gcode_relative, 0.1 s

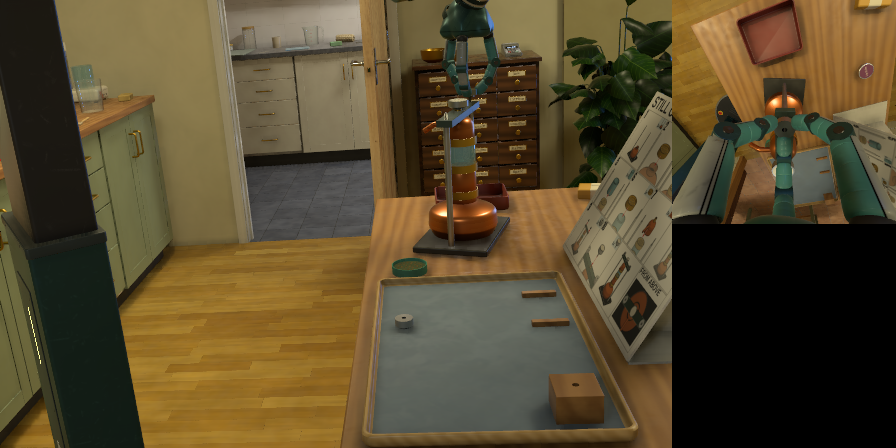R 649 -53 270, 0 0 -100, 13 -99 0, 19, tips 0 -18 153, 16 9 152, -15 9 152. Base. Camera -284 -1184 484, 46 83 -30, 86 -50 -9

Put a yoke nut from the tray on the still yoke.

G91 G1 X0.1 Y0.0 Z-1.0 A0.0 B0.0 C0.0 S4.6
